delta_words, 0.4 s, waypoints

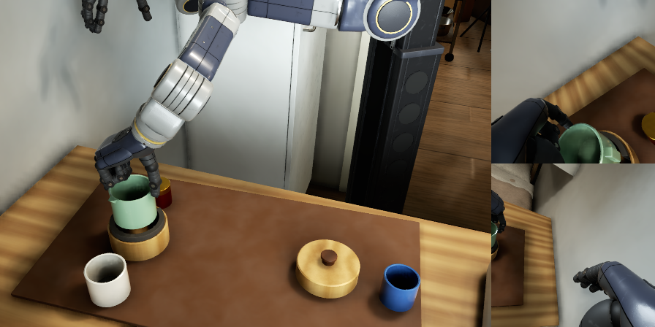R -248 366 985, 0 100 -7, -74 -5 -67, 96, tips 15 -12 123, 21 106 124, 4 106 125, -13 107 122, -28 104 102. L -195 539 666, 0 100 1, 98 0 -20, 47, tips 15 -4 125, 15 -88 125, 7 -45 63, -10 -43 56, -22 -42 50. Camera 676, 0 59 81, 100 0 0

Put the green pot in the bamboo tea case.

R right 0 tipaway 0 L right 1 down 14 near 1 cw 1 close 15t501476499i502524498m500500500r500501500l500500500
